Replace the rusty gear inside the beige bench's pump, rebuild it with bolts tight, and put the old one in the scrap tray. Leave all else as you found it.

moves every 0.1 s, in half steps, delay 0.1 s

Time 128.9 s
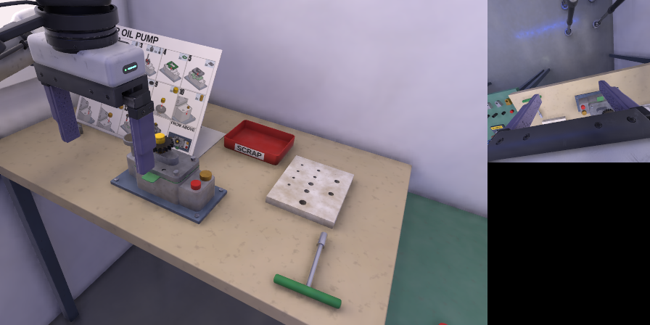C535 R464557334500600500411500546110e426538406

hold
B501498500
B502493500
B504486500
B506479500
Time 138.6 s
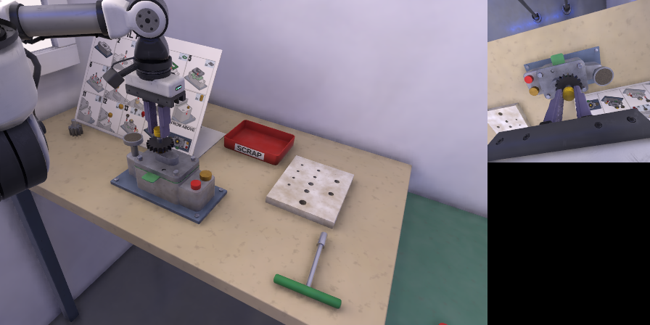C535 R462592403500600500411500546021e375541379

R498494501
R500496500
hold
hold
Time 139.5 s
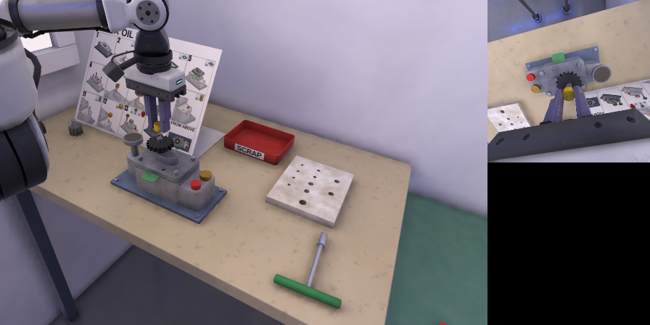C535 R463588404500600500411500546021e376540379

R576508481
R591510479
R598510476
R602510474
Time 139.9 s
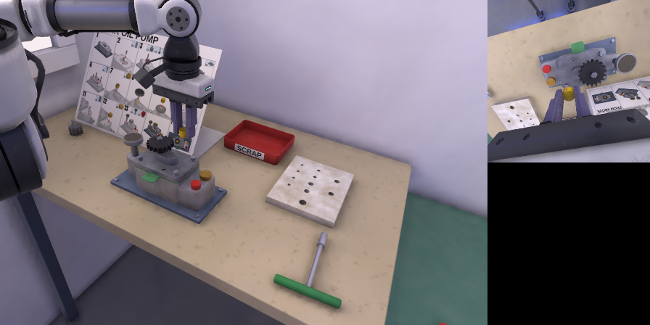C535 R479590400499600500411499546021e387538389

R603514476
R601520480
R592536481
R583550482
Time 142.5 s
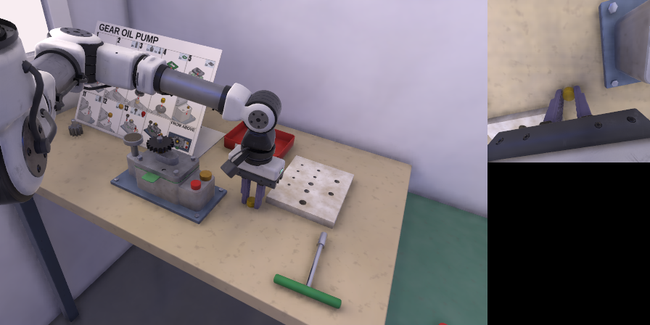C535 R514628392500600500411500546021e426554405

R500500500
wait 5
R499500498500500500515
hold
hold
hold
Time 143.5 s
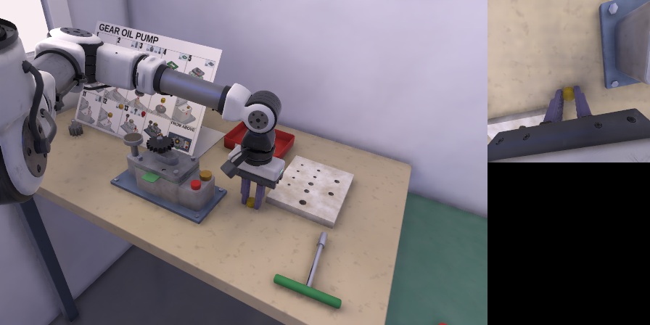C535 R514628392500600500411500546021e426554405

hold
hold
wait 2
R501490502
R501476502500500500505
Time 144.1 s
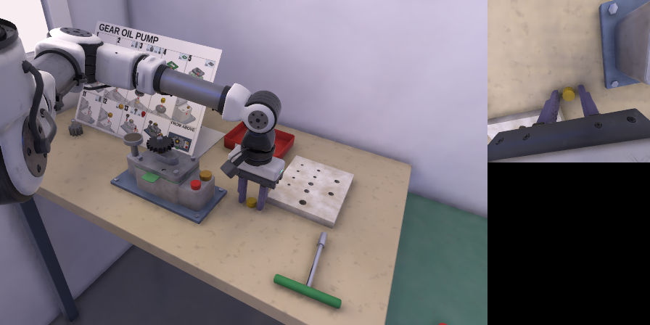C535 R514628392500600500411500546036e426554405

R500458500
R498442501500500500504
R495422503
R488410503498500501509
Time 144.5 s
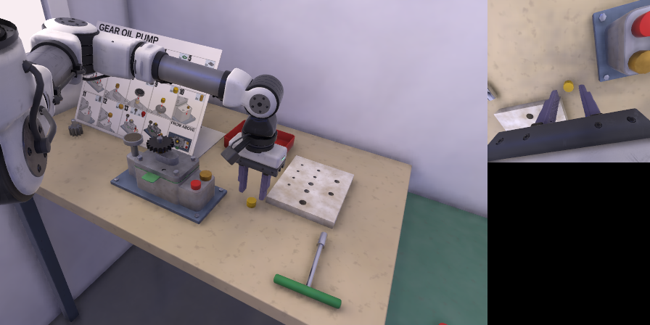C535 R514618392500600500411500546041e425549405

R472408504498496501500
R454414510500492500518
R441418511500490500500
R432424512500490500505e429470476
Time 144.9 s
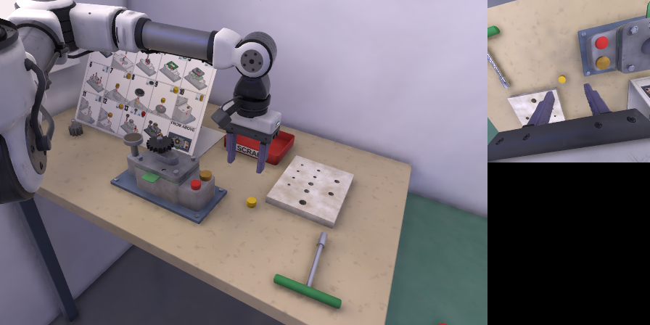C535 R507600394500600500409500543058e419540404

R421442514498490501500
R413462519498490501504
R406480523498492501500
R401490526500492500503
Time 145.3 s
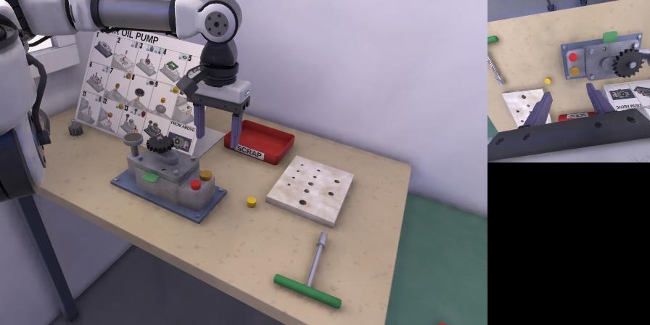C535 R491589397500600500407500536066e403535398

R398494526500494500500
R399496523501494502503
R407508520499494503500
R422524518498494501500
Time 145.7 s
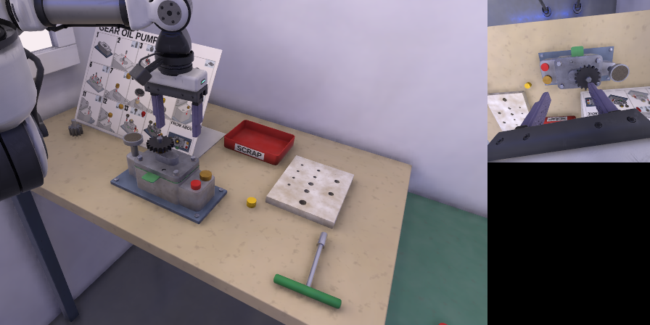C535 R470588402500600500405500532072e384536386

R454542512500496500500
R481550507
R498544504
R499530503
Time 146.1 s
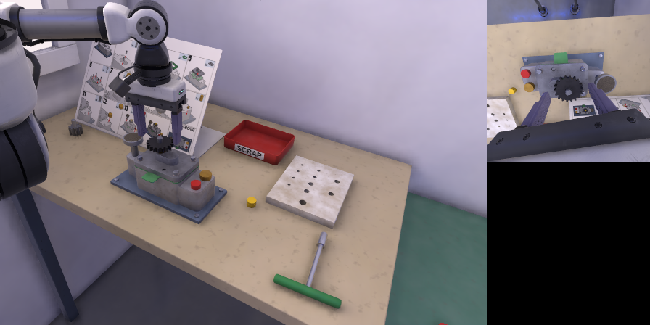C535 R462596404500600500405500530072e375541379

R501514502
R500504500
hold
hold
R500500500500500500460
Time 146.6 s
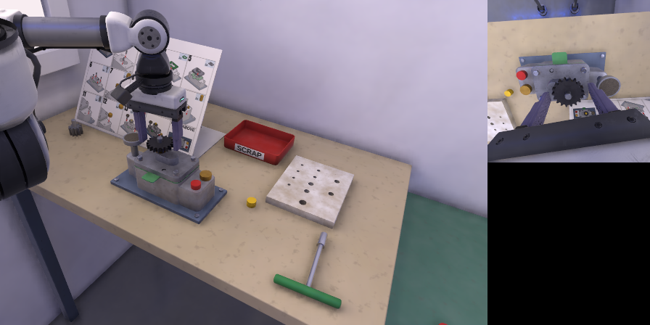C535 R462599404500600500404500530072e375542379

R500500500500500500460
R500500500500500500460
hold
R500500500500500500460
R500500500500500500460
R500500500500500500490
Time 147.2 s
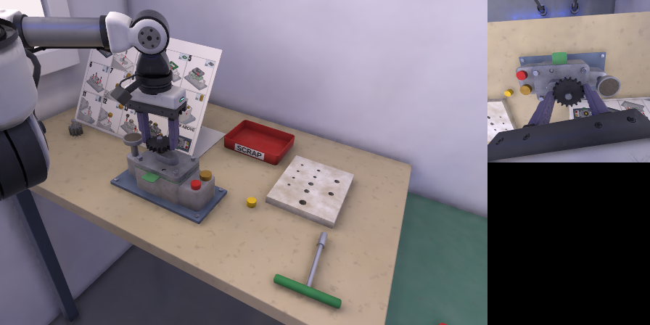C535 R462599404500600500405500530055e375542379

R500500500500500500490
R500500500500500500490
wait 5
R500498500
R500494500
R500490500
R500488500
R500488500
R500488500
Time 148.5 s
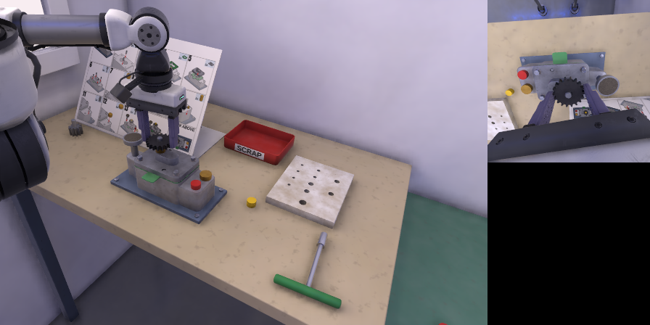C535 R462597404500600500405500530055e375542379

R500488500
R500488500
R500488500
R500488500
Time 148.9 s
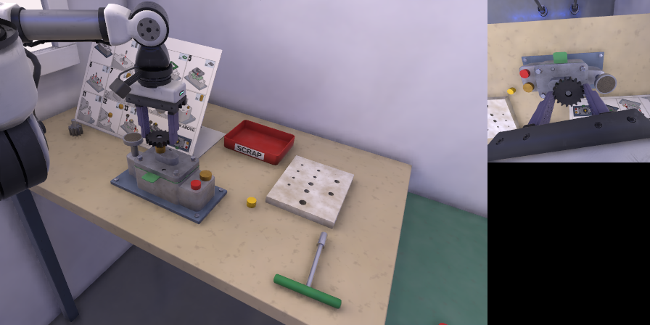C535 R462595404500600500404500530055e375540379

R499486498
R500488500
R500490500
R500492500
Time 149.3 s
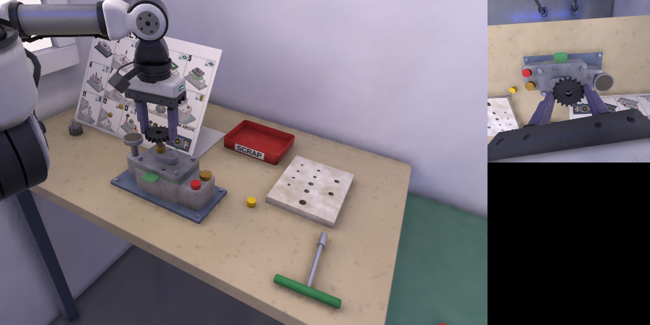C535 R462593404500600500404500530055e375539379

R500492500
hold
hold
hold
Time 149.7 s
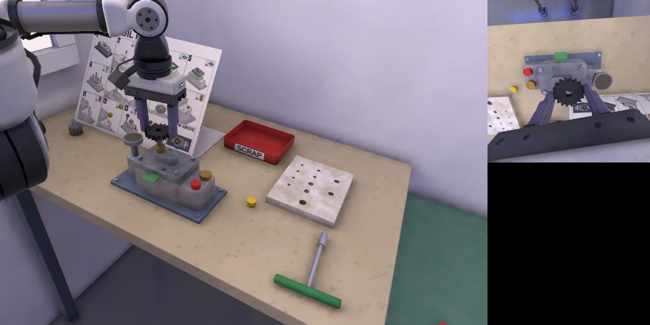C535 R462591404500600500404500530055e375539379

R501492497
R506488494
R521492480
R539500464
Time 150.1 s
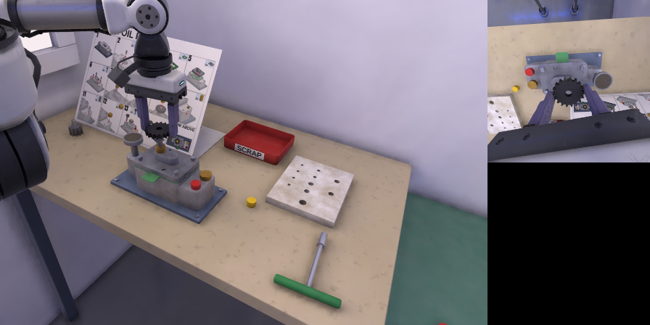C535 R463590403500600500404500530055e375538379

R561508446
R575510432
R580512429
R578512433
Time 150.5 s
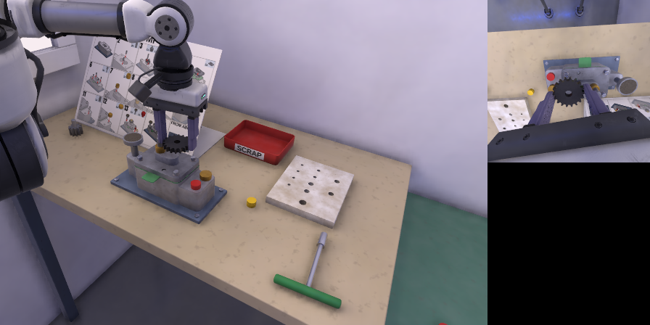C535 R476592392500600500404500530055e383536386

R575510432
R573510428
R568524432e591508545
R563542442
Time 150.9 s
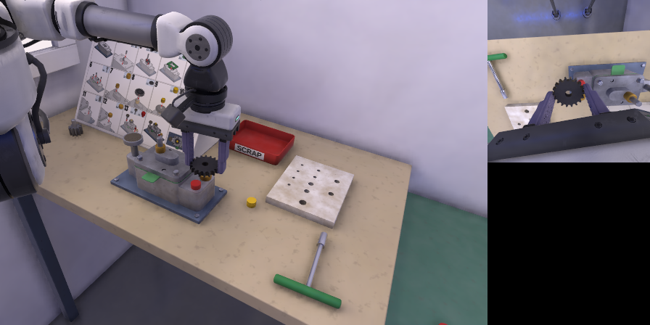C535 R491594378499600500404499530055e400535397

R551564454
R540580466
R527592476
R517594485
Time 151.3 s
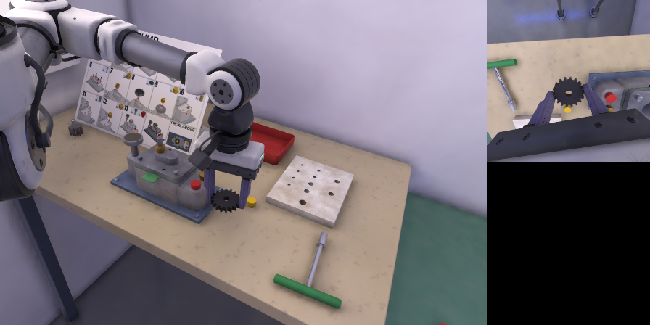C535 R501608369500600500404500530055e417540403

R507584493
R502568496
R499546498
R499528498
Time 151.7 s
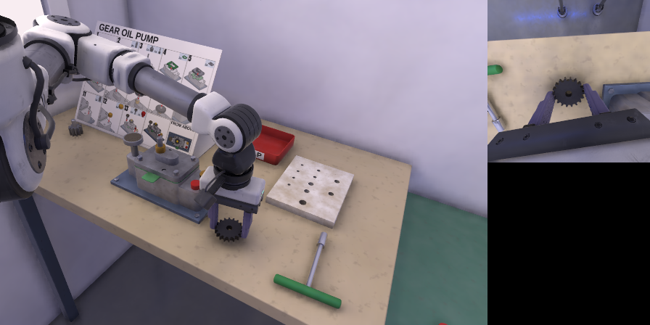C535 R502625367500600500404500530055e421549405

hold
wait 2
R500500500
R503500501
hold
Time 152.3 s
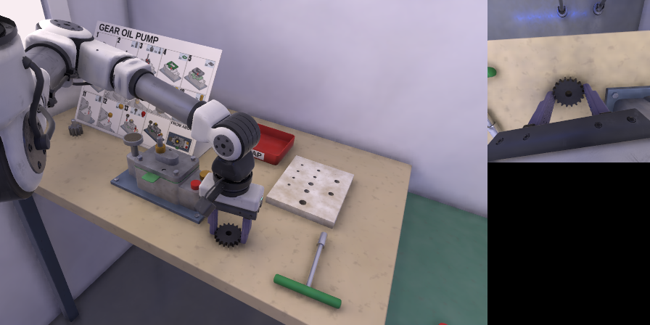C535 R502627367500600500404500530055e422551405

hold
R500502500e497508499
hold
R501502502
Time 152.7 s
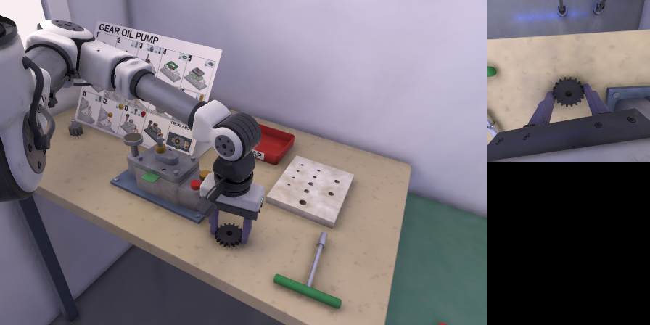C535 R503627367500600500405500530055e422551405

hold
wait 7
R500500500500500500515
hold
hold
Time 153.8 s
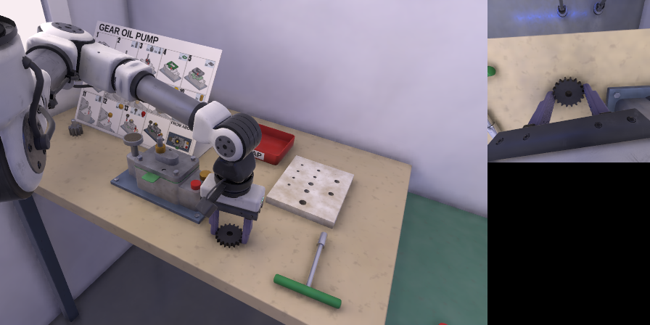C535 R503628367500600500404500530055e422552405

hold
hold
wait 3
R500490500
R502478499
